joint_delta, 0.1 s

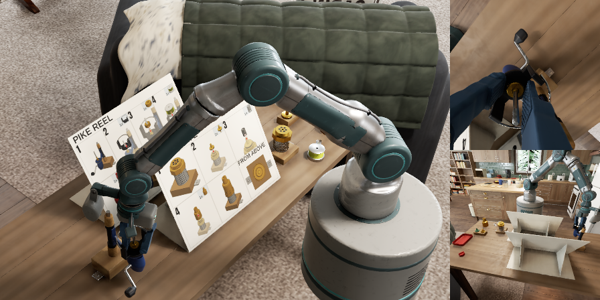R joints -56 46 92 -4 36 116, 389 517 145, 10 6 -99, 82 55 11, 31. Torso joints 263. Base. Camera -522 1134 1410, 52 -55 -66, -70 -71 3

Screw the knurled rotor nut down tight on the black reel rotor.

R501499504516495398484 B500500500
